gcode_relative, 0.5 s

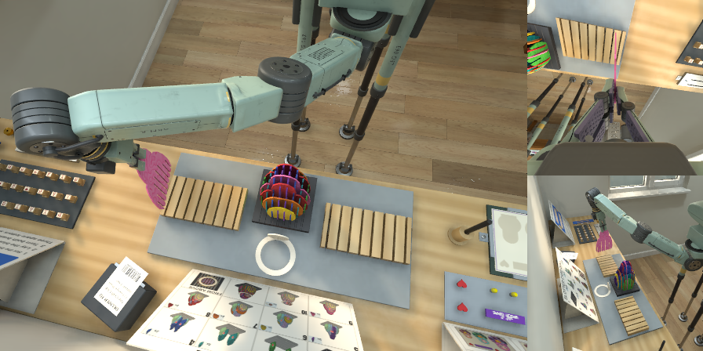R 667 -406 1084, -24 -4 -97, 18 -98 0, 2. Camera 870 -55 1650, -36 -14 -92, -22 97 -6

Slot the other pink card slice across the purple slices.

G91 G1 X-5.6 Y20.4 Z34.7 A0.1 B-0.3 C16.8 S0.0
